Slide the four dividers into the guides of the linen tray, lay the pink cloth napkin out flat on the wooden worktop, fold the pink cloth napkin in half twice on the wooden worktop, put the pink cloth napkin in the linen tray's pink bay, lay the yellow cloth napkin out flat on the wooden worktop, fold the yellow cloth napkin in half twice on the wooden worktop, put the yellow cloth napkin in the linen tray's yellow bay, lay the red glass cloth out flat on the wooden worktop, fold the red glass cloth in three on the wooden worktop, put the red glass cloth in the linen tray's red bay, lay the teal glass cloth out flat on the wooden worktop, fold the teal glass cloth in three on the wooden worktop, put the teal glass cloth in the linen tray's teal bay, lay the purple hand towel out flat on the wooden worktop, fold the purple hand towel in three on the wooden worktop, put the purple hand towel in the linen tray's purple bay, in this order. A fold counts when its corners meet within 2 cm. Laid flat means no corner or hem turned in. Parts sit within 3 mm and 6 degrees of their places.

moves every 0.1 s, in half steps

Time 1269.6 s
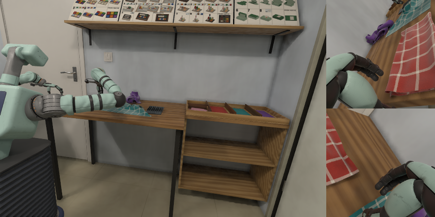C515 R381559550499600508480492598035t513516605i517563605m504563605e435547476 L285567570530595510414531460062t513498605i518424606m504424605e201551509

R492482487 L490498497503534494500
R490484485 L490496497503534492500
R490484485 L490498497503536494500
R490484487 L490498497503536494500
R490486487498500500500 L490498499503534494500
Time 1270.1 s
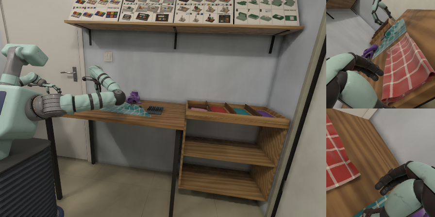C515 R379555547499600508480492598035t513516605i517563605m504563605e434544475 L282567570539592500408539495062t513498605i518424606m504424605e206557512

R490486487 L492498499503530494500
R493488491 L494498497502524496500
R497490492 L496498497502516498500e524512515
Le517512510
R500496498
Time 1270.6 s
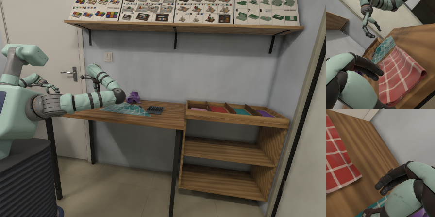C515 R377553545499600507480493598035t513516605i517563605m504563605e434543476 L280567570543590494411543513062t513498605i518424606m504424605e211560516

hold
hold
hold
R491502507502504500500 L502500502
R482508518504508500500 L507504507500502498500e522512512
R475514527504512500500 L509506511e530518517
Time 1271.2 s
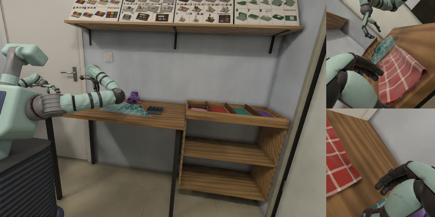C515 R375554547499600508482492598035t513516605i517563605m504563605e433543478 L281568570543590494411543514062t513498605i518424606m504424605e212561517

R472516532506514499500 L510508513500502496500e532518516
R470516532508514501500 L508508515500502496500e532514516
R468518532508516501500 L508508515500502496500e532512516
R468520534508516501500 L510508515500504496500e534512516
R466520534508516499500 L512510515e536512516
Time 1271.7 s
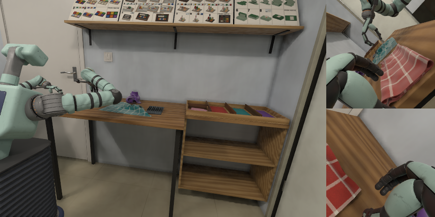C515 R367560557500599514497486599034t513516605i517563605m504563605e425547488 L284571575546588491413547516062t513498605i518424606m504424605e220565520

R468522534506516499500 L512510515502502498500e538510516
R468520532508516501500 L512510515502504496500e540506515
R470520532508516501500 L510510515500504496500e540504515
R472522532508514499500 L510512513500502496500e538504514
R477524527506510499500 L509514509500500496500e533508508
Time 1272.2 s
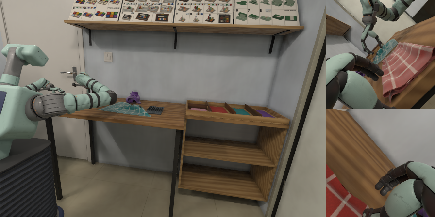C515 R358566567503598519512481597034t513516605i517563605m504563605e415550498 L287575580549587490415550518062t513498605i518424606m504424605e228567524

R480522520 L510516503500500496500e527510505
R486522514 L508518499500500496500e523514503
R489522509 L506518499e521516504
R493520505 L504516500500500498500e519512504
R496516502500502500500 L502512498e516510502
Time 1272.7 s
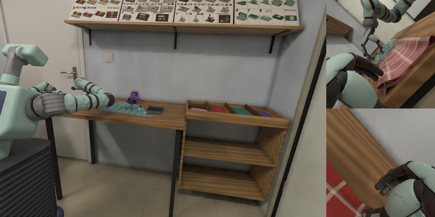C515 R355574572504598520513480597034t513516605i517563605m504563605e411555500 L289581581552585489417553518062t513498605i518424606m504424605e233571524

R500512500 L500508496e516508502
R500512496 L502508496e516506502
R500512496 L502510496
R500510498 L502508498
R500508498 L502504498
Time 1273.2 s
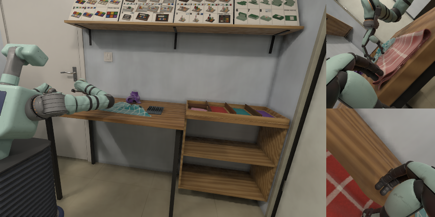C515 R354578572504598520514480597034t513516605i517563605m504563605e411557500 L289584581552585489417553518062t513498605i518424606m504424605e234574524

R500506498 L500502496
L500500496
hold
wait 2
R502498496
R502500496 L500498496
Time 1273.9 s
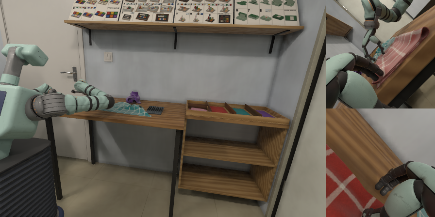C515 R354579572504598520514480597034t513516605i517563605m504563605e411558500 L289585581552585489417553518062t513498605i518424606m504424605e234574523

R500500498 L500500496
hold
R500500498 L502500496
hold
Lm499500500
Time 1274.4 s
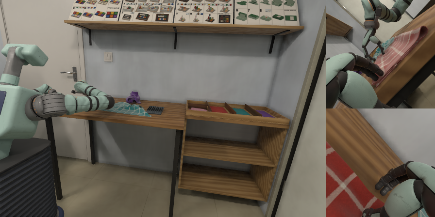C515 R354580572504598520514480597034t513516605i517563605m504563605e411558500 L289585581552585489417553518062t513498605i518424606m504423605e234574523

R500500498 L500500498
Rt500501500
hold
Lm500501500
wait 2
R502498498 L502496498
Li501501500
R500496498 L500494496
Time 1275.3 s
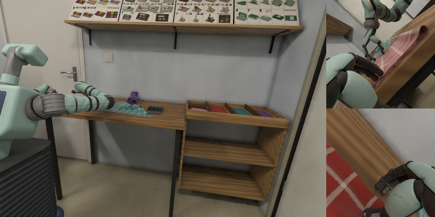C515 R354580572504598520514480597034t513516605i517563605m504563605e411558500 L289586581552585489417553518062t513498605i518424605m503423605e235574523

R500494498 L500492496
R500490500 L502490496
R502486498t500499500 L502488496
L500490496i499500500
R500492498
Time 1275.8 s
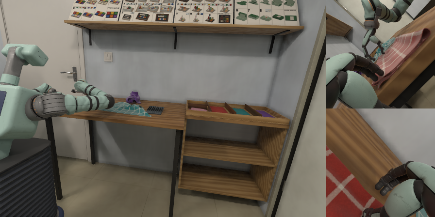C515 R354578572504598520514480597034t513516605i517563605m504563605e411557500 L289584581552585489417553518061t513498605i518424605m503424605e234574524

hold
L502496496
hold
hold
R501488490500496500500 L499492494500500498500
R500478482498492500500 L497488492
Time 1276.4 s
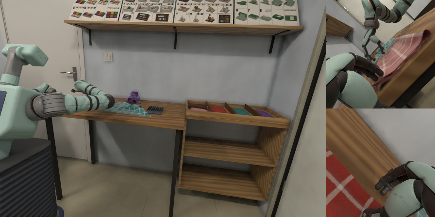C515 R354577571503598520512480597034t513516605i517563605m504563605e411557500 L289583581552584489418554518061t513498605i517424605m503424605e234574523

R501468476496490502500 L497484490500498496500
R501464472494488503500 L499482490499498494500
R502462469492486501500 L499482488499498494500
R502462468492486501500 L499484488499498494500
R506464465494488501500 L501488488499498494500
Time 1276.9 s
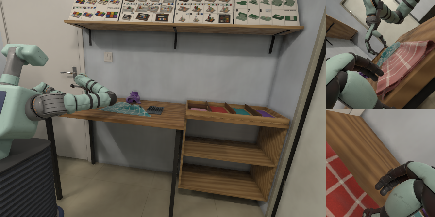C515 R355569564500599515502485599034t513516605i517563605m504563605e415552497 L288580579556582489420557516061t513498605i517424605m503424605e231576522

R510464463494490501500 L500494484499498494500
R512466462494490501500 L500496482499498492500
R511466460496492498500 L502498484499498492500
R511468460496492498500 L502498484499498492500
R512468462494492501500 L500500484497498494500
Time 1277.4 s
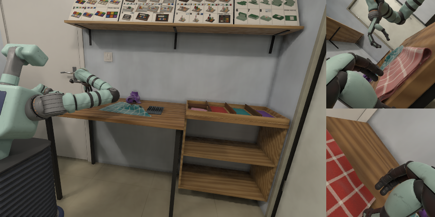C515 R358559553499599511492489599034t513516605i517563605m504563605e421545492 L289579575562578490424563514061t513498605i517424605m503424605e228581519

R512468462494492501500 L500500484497498494500
R511468460496492498500 L500498482499498492500
R513468460496492498500 L500498482499498492500
R514468462494490501500 L500498484499500492500
R512470464494490501500 L502500484499500492500
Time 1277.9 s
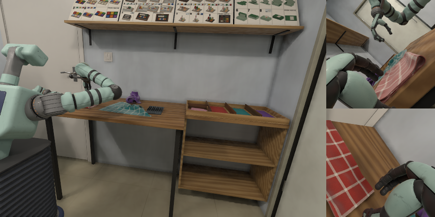C515 R361551543499600506484494598034t513516605i517563605m504563605e426539486 L289580571568573490428568512061t513498605i517424605m503424605e225586515

R510472467496492498500 L502500484499498494500
R508474469496494498500 L500498486499498494500
R507480475496496500500 L499498488
R504488485498498500500 L499498494500500498500
R501494494
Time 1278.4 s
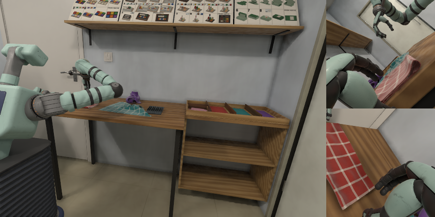C515 R363547537499600504479496598034t513516605i517563605m504563605e429535482 L289580569570571490430571510061t513498605i517424605m503424605e224589512

hold
hold
L502500496
L502504498
L502508498
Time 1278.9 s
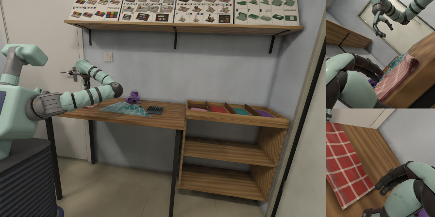C515 R363547537499600504480496598034t513516605i517563605m504563605e429535482 L289581569570571490430571511061t513498605i517424605m503424605e225590512

L502510498
L502510498
L502510496
L502510496
L500508498
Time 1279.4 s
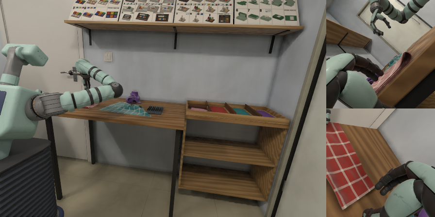C515 R363547537499600504480496598034t513516605i517563605m504563605e429535482 L290585568570571490430571510061t513498605i517424605m503424605e225592511

L500508498
L500506498
hold
L500498498
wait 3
L500498498
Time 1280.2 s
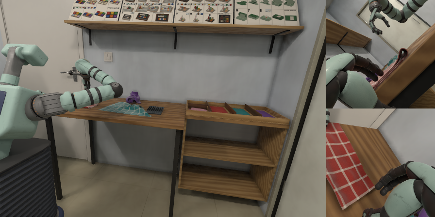C515 R363547537499600504480496598034t513516605i517563605m504563605e429535482 L289587569570571490430571511061t513498605i517424605m503424605e225592511

L500500498498500500500
L500502496
L502502496
hold
L502500498
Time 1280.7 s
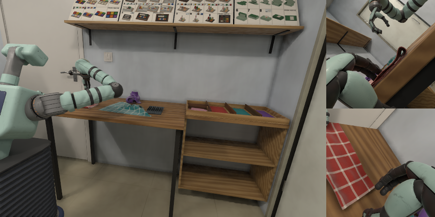C515 R363547537499600504480496598034t513516605i517563605m504563605e429535482 L290588568570570490430571510061t513498605i517424605m503424605e226593511

hold
Li501500500
hold
Lm501500500
L500498498
L498498498
L496498498i500501500
L492498499
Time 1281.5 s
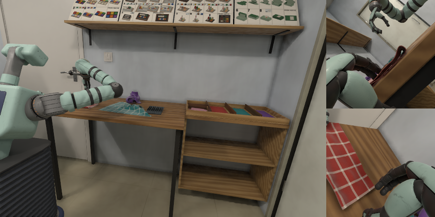C515 R363547537499600504480496598034t513516605i517563605m504563605e429535482 L289588569570570489430571510063t513498605i518422605m504422605e225593511

R500496498 L490498499
L490498499m500502501
L488498499i499502500m499502501
L488498499
L490498499i499503500m499503500
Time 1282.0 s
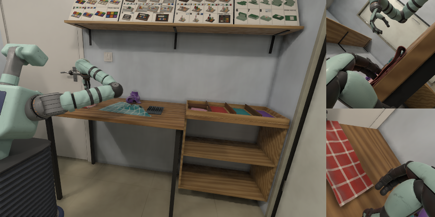C515 R363547537499600504480496598034t513516605i517563605m504563605e429535482 L286588569570570490430571510063t513498605i517423605m503422606e224592511

L490498499502500500500
L490498499m500504500
L490498499
hold
L496498498i501503501
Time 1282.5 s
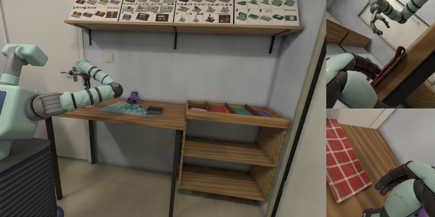C515 R363547537499600504480496598034t513516605i517563605m504563605e429535482 L284588569571570490431571510062t513498605i517423605m503423606e223592510

Lm501504499
hold
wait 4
L502496498t500498500i500503500
L504496498t500497500i500501500m500502500
L504496498500498498500t500499500m500502501
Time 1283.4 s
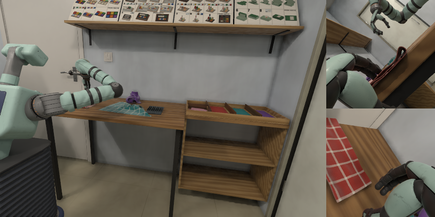C515 R363547537499600504480496598034t513516605i517563605m504563605e429535482 L284588569571570490431571510059t513496605i518424606m504425605e223591510

L504496498t500496500i500504500m500505501
L506494497500500498500m500505500
L506492497t500494500i500506500m500505500
L506494497500500498500t500496500m500505500
L506494497t500494500i500506500m500505500
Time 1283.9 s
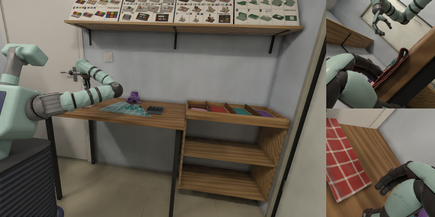C515 R363547537499600504480496598034t513516605i517563605m504563605e429535482 L285587569572568490432573509048t513491605i518430606m504431605e224592510

L504492498500500498500t500496500m500505500
L504492498500500498500t500494500i500507500m500507500
L504492498500500498500t500491500
L503492496t500494500i500507500m500507500
L503492496500500498500i500506500
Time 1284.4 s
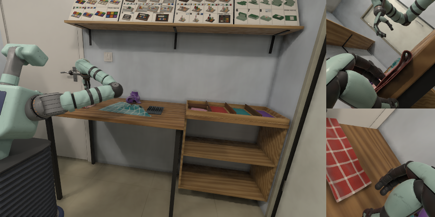C515 R363547537499600504480496598034t513516605i517563605m504563605e429535482 L286585569573567490433574509030t513482605i518438606m504439606e224592510

L502492498t499496500i500506500m500506500
L502492498t499496500i500507500m500506500
L502492498t500493500i500507500m500506500
L500490496i500507500m500506500
L500490496t500495499i500508499m500506499
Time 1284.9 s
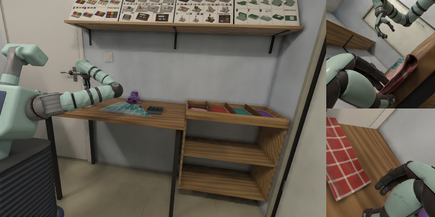C515 R363547537499600504480496598034t513516605i517563605m504563605e429535482 L287583569574567490434574509015t513475605i518447606m504447606e224592511

L500492498t500495499i500507499m500506499
L500492498t500495500i500507500m500506500
L500492498i500506500m500505500
L500492498t500497500i500507499m500505500
Lt500495500i500508498m500506500
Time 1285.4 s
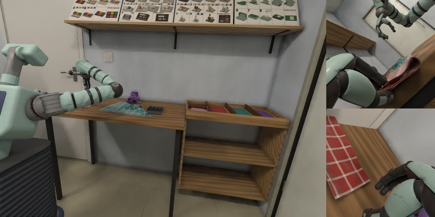C515 R363547537499600504480496598034t513516605i517563605m504563605e429535482 L287582569574567490434574509003t513470605i519455606m504454606e224591511

Lm500506500
Lt500494500i499506498m500507499
Lt500494498m500504498
Lt500488496i498508497m500506497
Lt501482493i498512495m500508495
Lt502478492i498515494m500509495
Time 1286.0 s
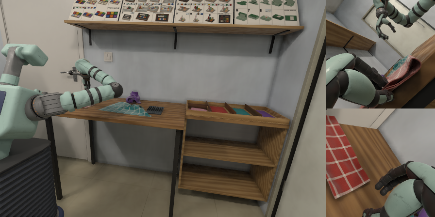C515 R363547537499600504480496598034t513516605i517563605m504563605e429535482 L287582569574567490434574509001t513470605i518457606m503457606e224591511

hold
hold
hold
hold
L502492498500500502500
L503486496500500504500
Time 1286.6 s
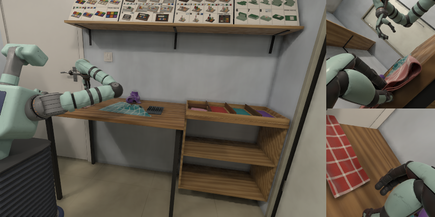C515 R363547537499600504480496598034t513516605i517563605m504563605e429535482 L287581569573568490433574509000t511470605i516457606m502457606e224591511

L503478496501500506500
L503472496501500508500
L507464495501500510500
L512460497502500514500
L514456496504500516500
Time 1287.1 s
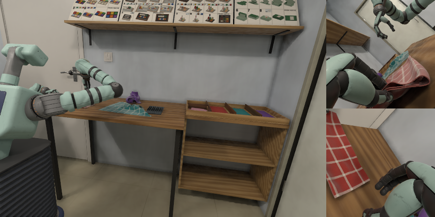C515 R363547537499600504480496598034t513516605i517563605m504563605e429535482 L289573568565575491426566511000t511470605i516457606m502458606e223585514

L516452496504500518500
L517448494502498518500
L519446494502496518500
L521444493502496518500
L523444493502494518500
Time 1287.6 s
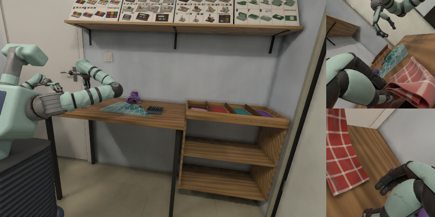C515 R363547537499600504480496598034t513516605i517563605m504563605e429535482 L294560568552585494415552510000t511470606i516457606m502458606e223573520

L525444491502494520500
L527446491502494520500
L527444493502492518500
L525444493502492518500
L523444493502494518500
